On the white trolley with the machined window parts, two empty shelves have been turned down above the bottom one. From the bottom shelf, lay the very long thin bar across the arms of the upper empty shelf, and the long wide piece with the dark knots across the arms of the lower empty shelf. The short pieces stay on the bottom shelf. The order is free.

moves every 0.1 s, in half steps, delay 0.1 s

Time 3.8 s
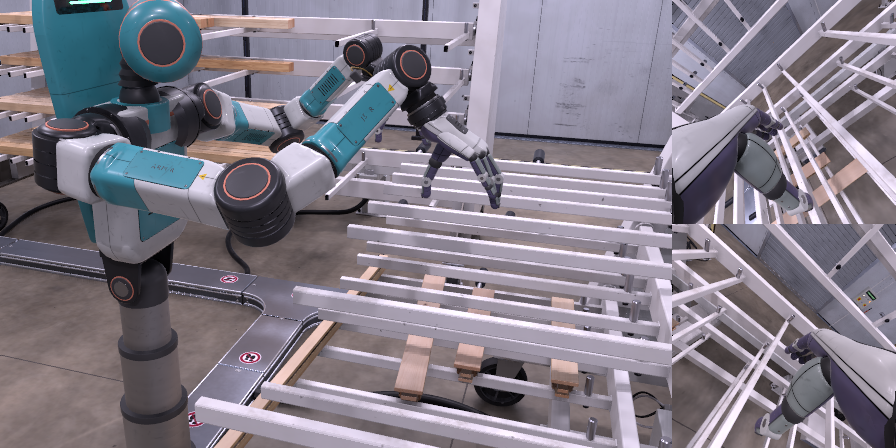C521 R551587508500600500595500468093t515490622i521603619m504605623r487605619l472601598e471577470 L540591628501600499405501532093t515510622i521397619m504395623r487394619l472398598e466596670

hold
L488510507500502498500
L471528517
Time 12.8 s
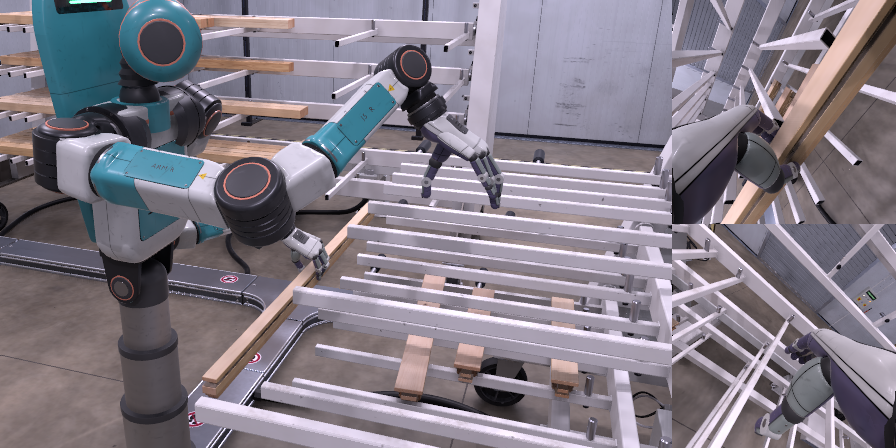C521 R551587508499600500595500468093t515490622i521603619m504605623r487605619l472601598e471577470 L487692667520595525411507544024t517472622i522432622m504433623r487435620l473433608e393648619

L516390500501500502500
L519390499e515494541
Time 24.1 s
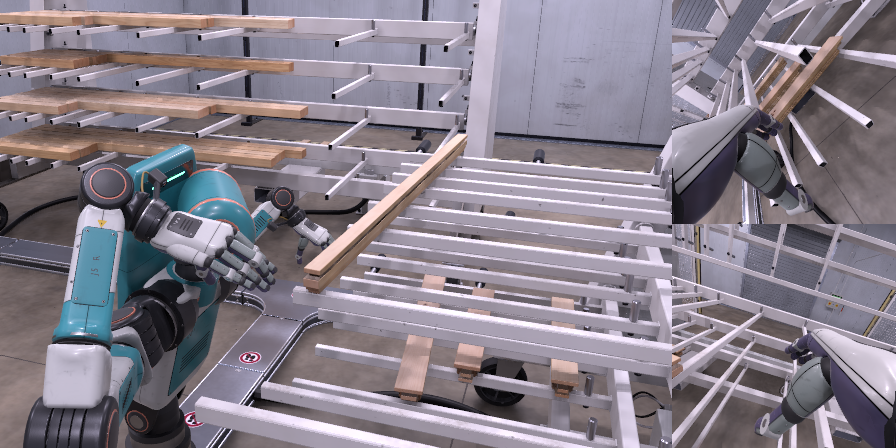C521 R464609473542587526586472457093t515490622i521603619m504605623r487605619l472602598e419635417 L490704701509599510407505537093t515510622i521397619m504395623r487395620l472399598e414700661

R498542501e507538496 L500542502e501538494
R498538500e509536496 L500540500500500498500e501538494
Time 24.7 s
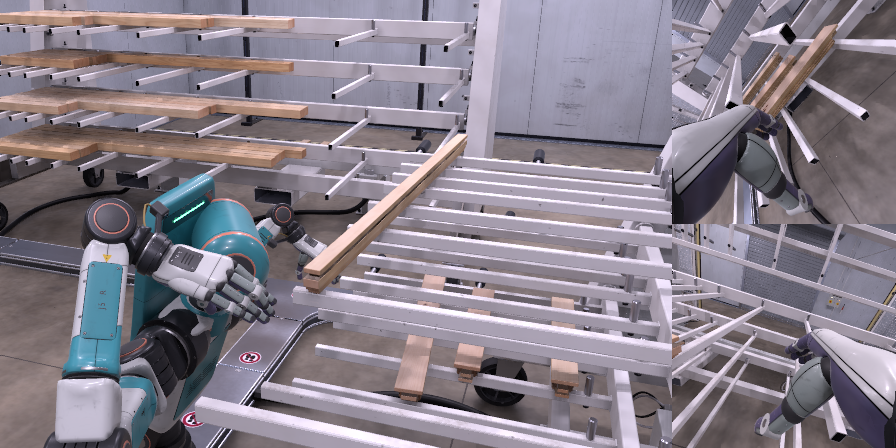C521 R464621473542587526586472457093t515490622i521603619m504605623r487605619l472602598e422646416 L490716701510599511407506537093t515510622i521397619m504395623r487395620l472399598e414711659

R498508501 L500508500
L500504502498500500500
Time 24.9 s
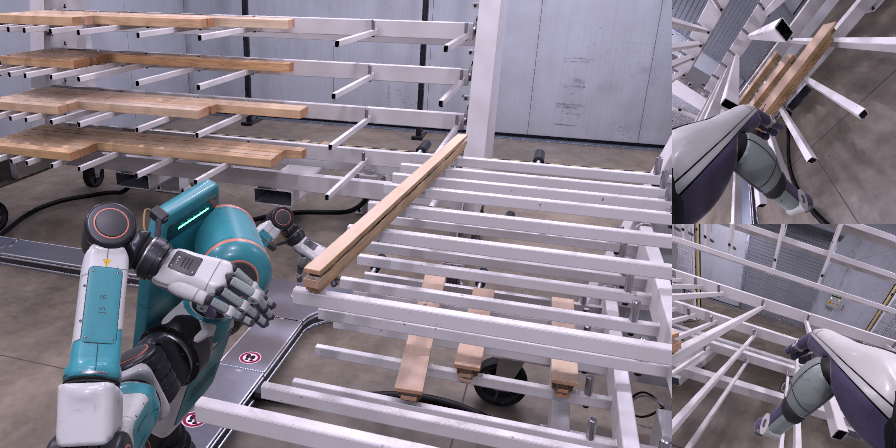C521 R463622473542587526585471457093t515490622i521603619m504605623r487605619l472602598e422647416 L489718701510599511407506537093t515510622i521397619m504395623r487395620l472399598e414713659

R500502500
hold
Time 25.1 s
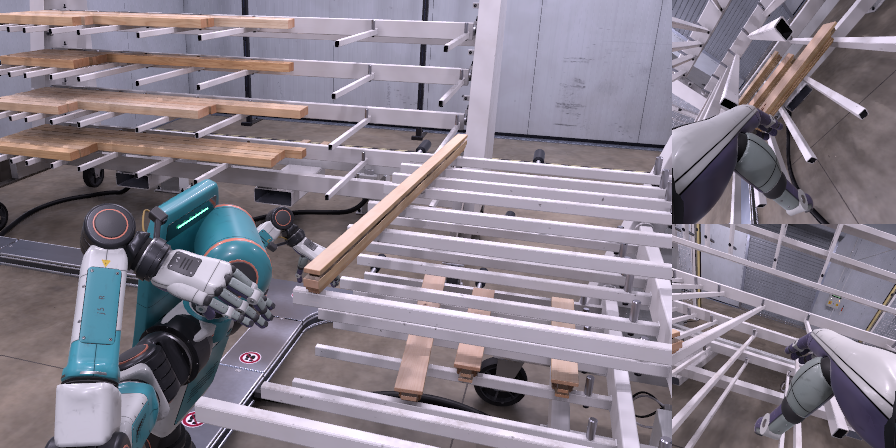C521 R463623473543587526585471457093t515490622i521603619m504605623r487605619l472602598e422648416 L489718702511599510407506537093t515510622i521397619m504395623r487395620l472399598e414713659

hold
L521514491502498492500
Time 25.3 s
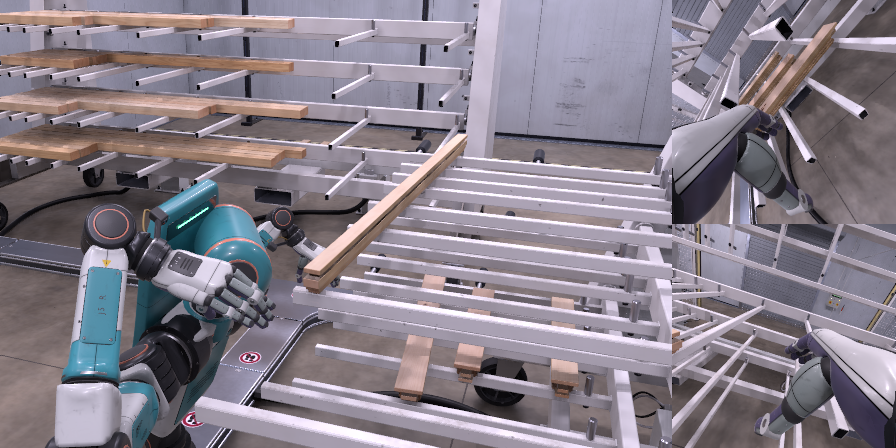C521 R463623473542587526586471457093t515490622i521603619m504605623r487605619l472602598e422647416 L489718702511599510407506537093t515510622i521397619m504395623r487395620l472399598e414713659

L546530481504494484500
L566542473505494479500
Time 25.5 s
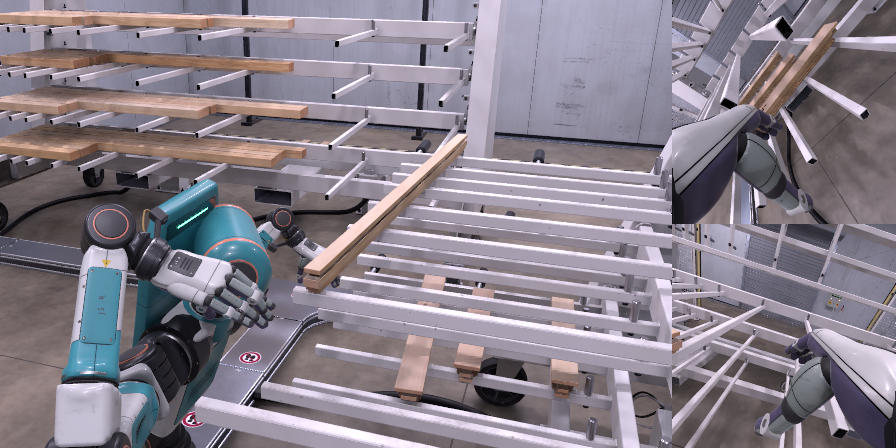C521 R463623473542587526586471457093t515490622i521603619m504605623r487605619l472602598e422647416 L491719701513599510407508537093t515510622i521397619m504395623r487395620l472399598e415714658

L580544468508494475500
L589544464508494475500
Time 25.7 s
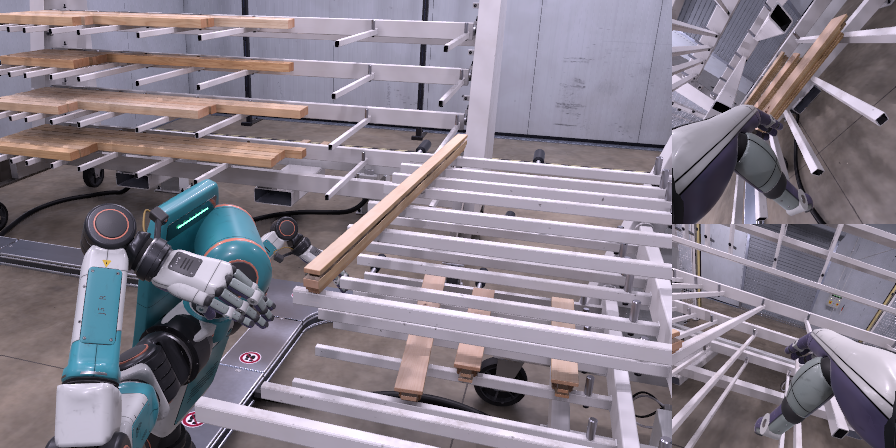C521 R463623473542587526586471457093t515490622i521603619m504605623r487605619l472602598e422648416 L498724698520597513407514535093t515510622i521397619m504395623r487395620l472399598e417720654

L592538461508496477500
L593532459507498481500
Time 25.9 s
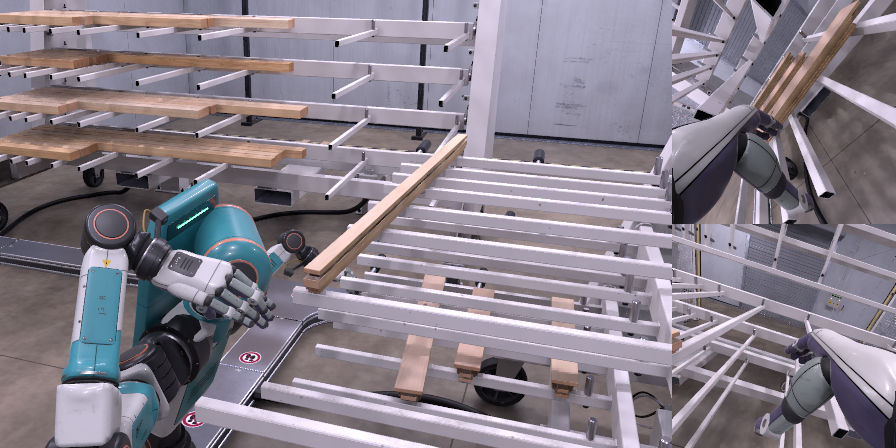C521 R463623473542587526586471457093t515490622i521603619m504605623r487605619l472602598e422648416 L508728695528595516408522533093t515510622i521397619m504395623r487395620l472399598e420726650

L590528461508500485500
L580520466509500488500
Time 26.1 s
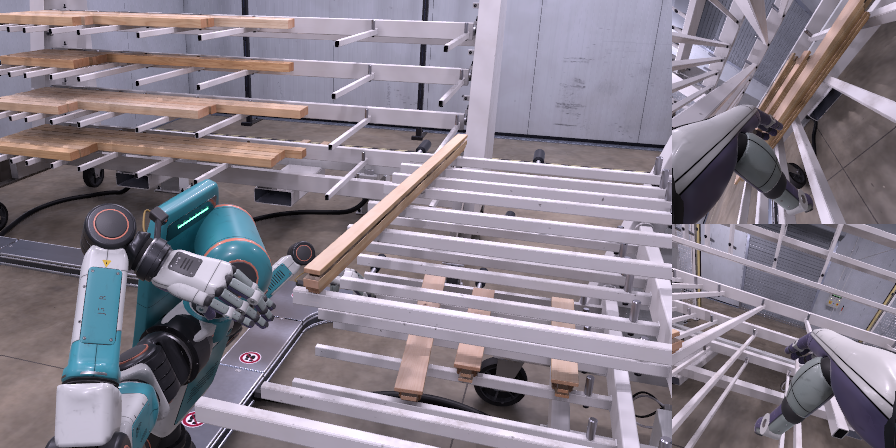C521 R463623473542587526586471457093t515490622i521603619m504605623r487605619l472602598e422648416 L519732690535592519410527533093t515510622i521397619m504395623r487395620l472399598e424731648

L566510473509500490500
R498500500 L550504482506500491500
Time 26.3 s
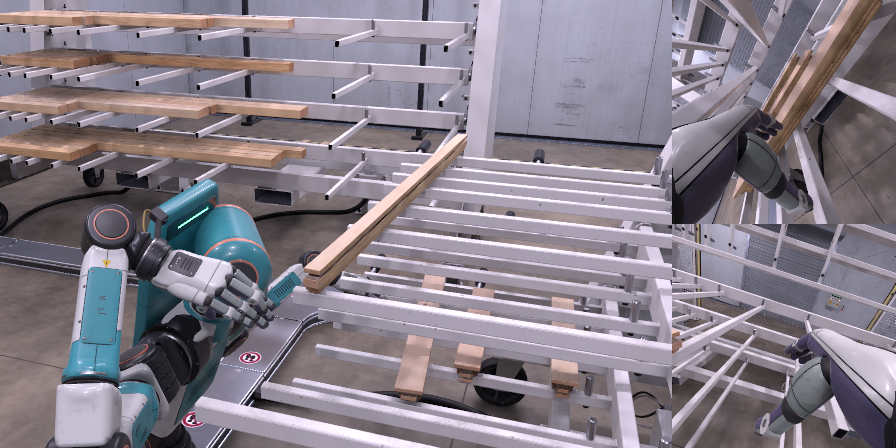C521 R463623473542587526586471457093t515490622i521603619m504605623r487605619l472602598e422648416 L528734686539590522411530534093t515510622i521397619m504395623r487395620l472399598e428733646

L536500488504502493500
L520498495
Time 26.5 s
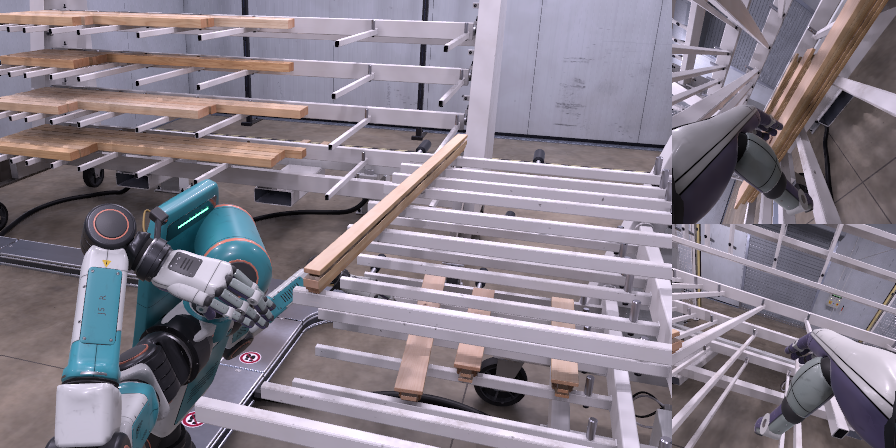C521 R463623473542587526586471457093t515490622i521603619m504605623r487605619l472602598e422648416 L534735684541588524412532535093t515510622i521397619m504395623r487395620l472399598e431735646

L506500500502500499500
hold
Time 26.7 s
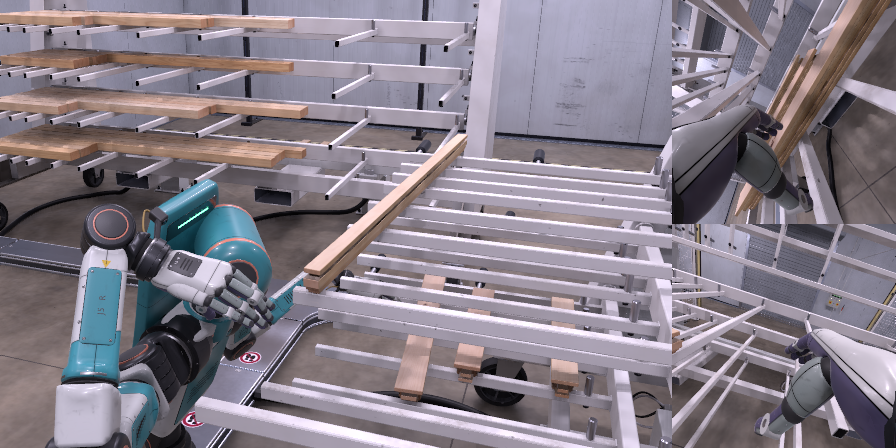C521 R463623473542587526586471457093t515490622i521603619m504605623r487605619l472602598e422648416 L536735684543587524413533536093t515510622i521397619m504395623r487395620l472399598e433735646

L498500500500500500500
L502500499e507506498
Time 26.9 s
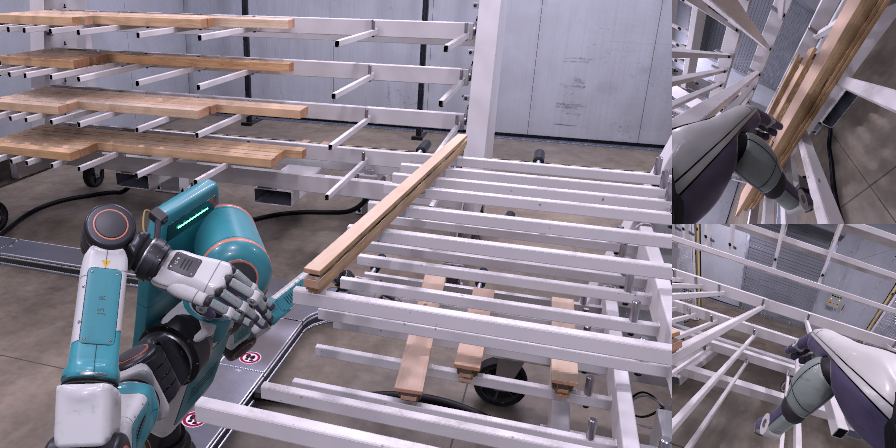C521 R463623473542587526586471457093t515490622i521603619m504605623r487605619l472602598e422648416 L537735684543587525413533536093t515510622i521397619m504395623r487395620l472399598e433735645

L517500496
L537500493
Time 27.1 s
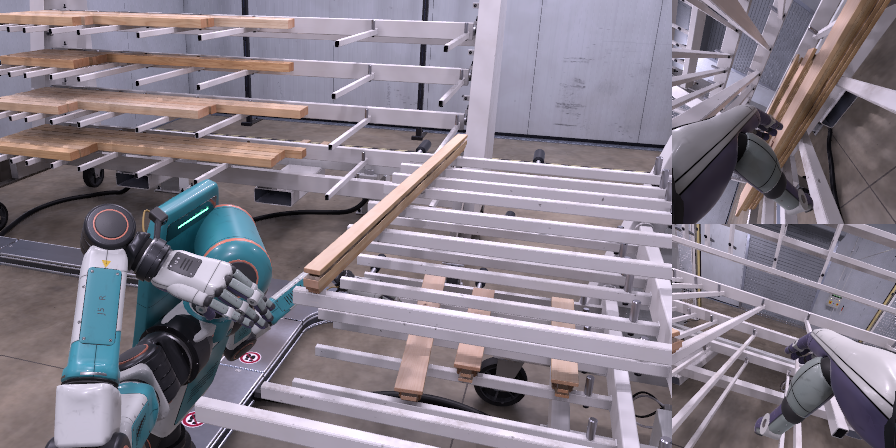C521 R463623473542587526586471457093t515490622i521603619m504605623r487605619l472602598e422648416 L537735684543587525413533536093t515510622i521397619m504395623r487395620l472399598e433736645

L554500489
L563502487
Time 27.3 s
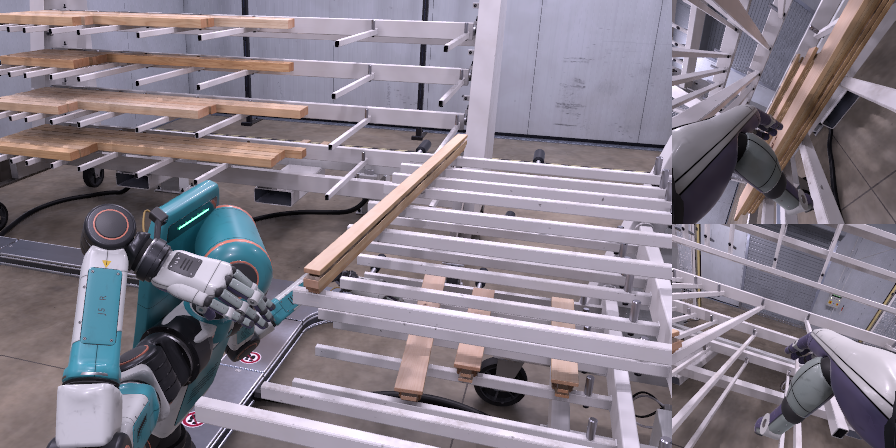C521 R463623473542587526586471457093t515490622i521603619m504605623r487605619l472602598e422648416 L541735683543587525413533536093t515510622i521397619m504395623r487395620l472399598e436736646

L567502486499500498500
L566504483
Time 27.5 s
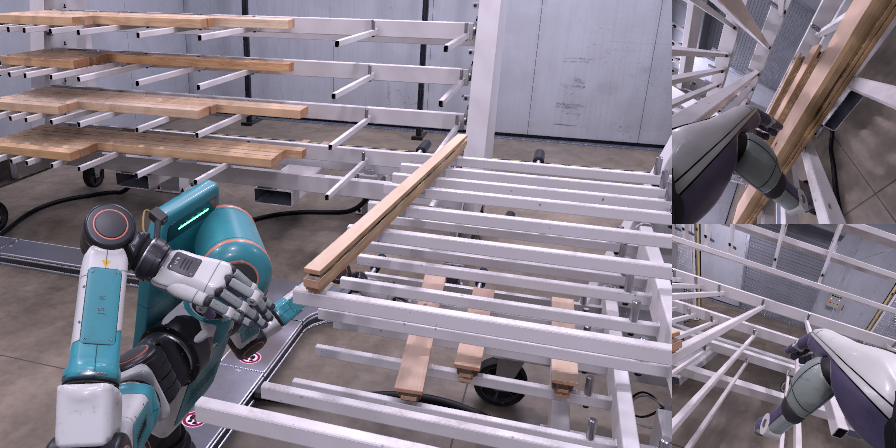C521 R463623473542587526586471457093t515490622i521603619m504605623r487605619l472602598e422648416 L548735681543587525413533536093t515510622i521397619m504395623r487395620l472399598e441735648

L564508483500500498500
L562512484
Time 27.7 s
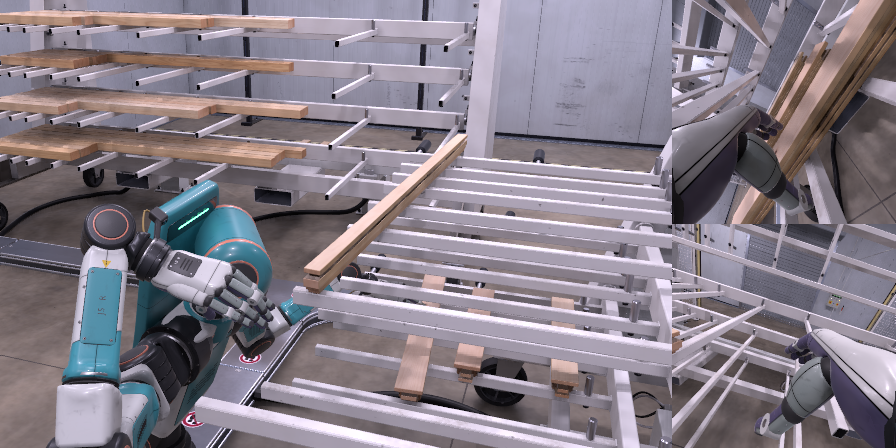C521 R463623473542587526586471457093t515490622i521603619m504605623r487605619l472602598e422648416 L555736680543587524413534535093t515510622i521397619m504395623r487395620l472399598e446735648

L548520487502500500500e539502493
L535524492503498505500t500498500i500501501m500502500r500502500l500501501
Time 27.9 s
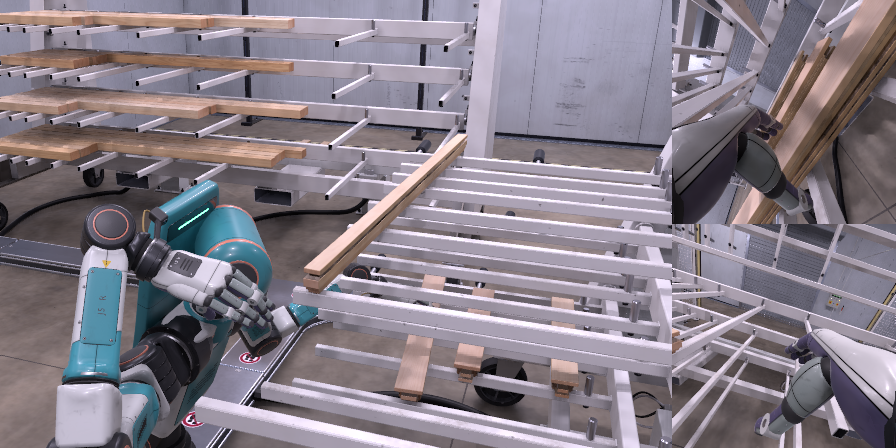C521 R463623473542587526586471457093t515490622i521603619m504605623r487605619l472602598e422648416 L562737678544587524413534536093t515510622i521397619m504395623r487395620l472399598e451734649

L520524495502496507500t500495500i500504501m500505500r500505500l500503502
L509518498502496507500
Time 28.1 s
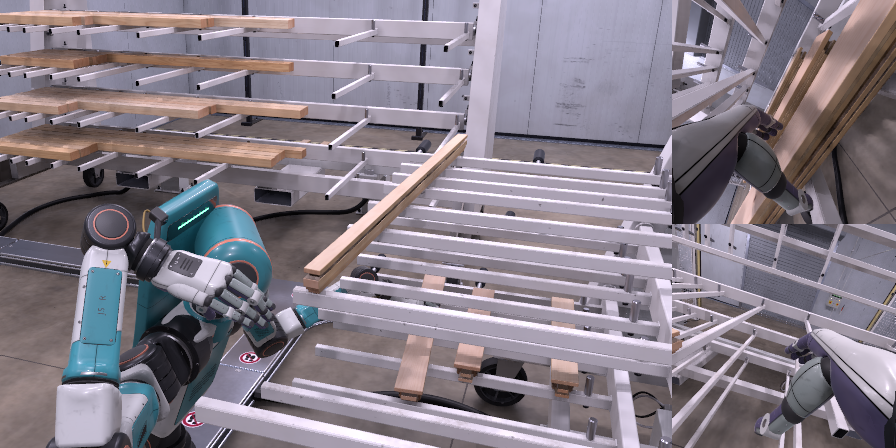C521 R463623473542587526586471457093t515490622i521603619m504605623r487605619l472602598e422648416 L566740677542587526412532535093t515510622i521397619m504396623r487395620l472399599e455734648

L502512499502498507500t500496500i500503501m500504500r500504500l500503502
L500506500502498507500i500498500
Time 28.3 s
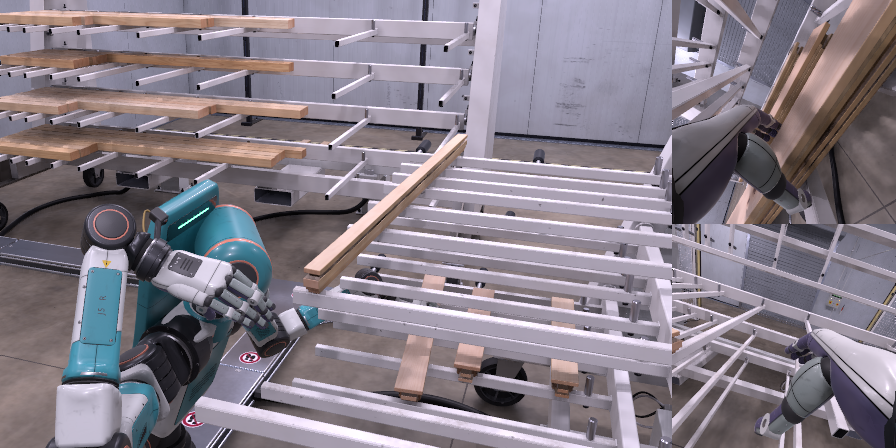C521 R463623473542587526586471457093t515490622i521603619m504605623r487605619l472602598e422648416 L567742677539588527411529534091t515506622i521400620m504399623r487399620l472401600e456734648

L498504500t501490501i500502501m500502500r500503500l500502501
Lt501474501i500512503m500507501r500502500
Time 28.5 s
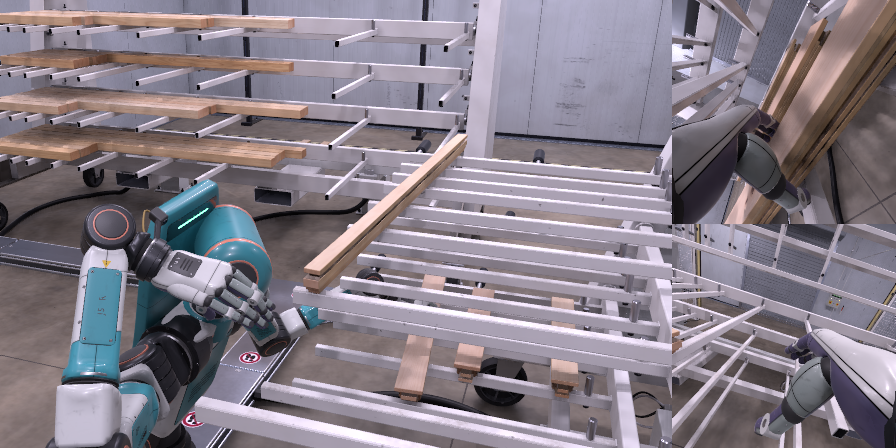C521 R463623473542587526586471457093t515490622i521603619m504605623r487605619l472602598e422648416 L567743677537589528410527534090t515505622i521398620m504401623r487401620l471402601e457734648

Lt502459497i500521504m500511501
Lt501472498i500517504m500508501
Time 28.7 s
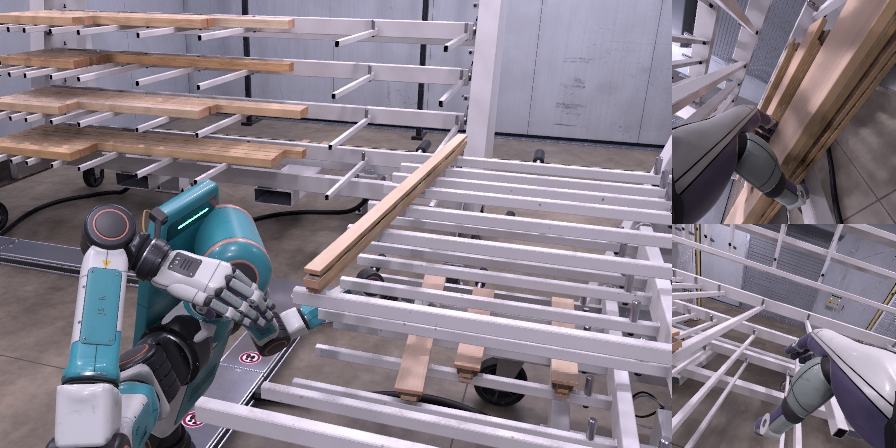C521 R463623473542587526586471457093t515490622i521603619m504605623r487605619l472602598e422648416 L567743677536589528410526534080t515496623i521398620m504403623r487403620l471403601e457734648

Lt502475495i500518503m500506500
Lt502471493i500522503m500505500
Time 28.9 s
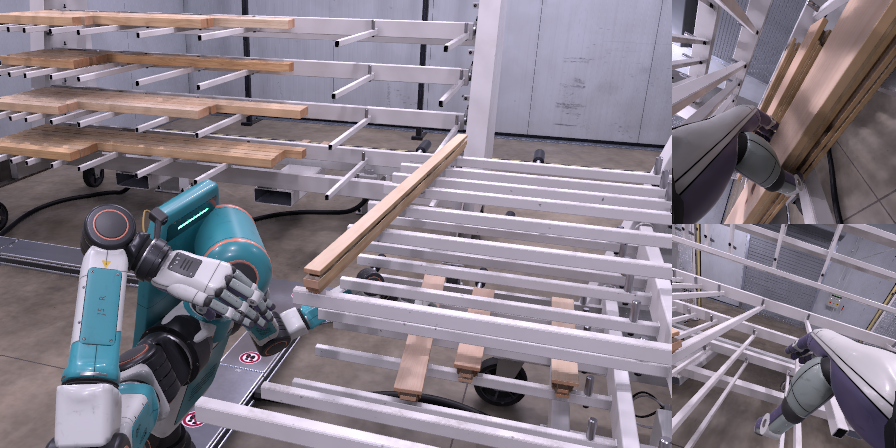C521 R463623473542587526586471457093t515490622i521603619m504605623r487605619l472602598e422648416 L567743677536589528409526533063t516484624i521402621m504410624r487403620l471404601e457734648

Lt502469491i500526503m500510499
Lt503466488i500530503m500512498r500504500l501503501
Lt503465487i500530502r500507500l501506503
Lr500508500l501507503
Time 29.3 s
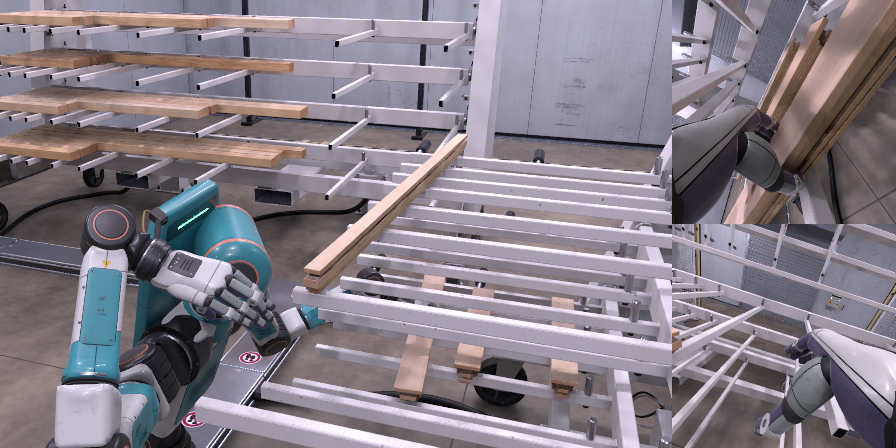C521 R463623473542587526586471457093t515490622i521603619m504605623r487605619l472602598e422648416 L567743677536589528409526533061t516484623i521403621m504412623r487405620l472405602e457734649

R500498502500500498500 Li500528502l500505502
hold
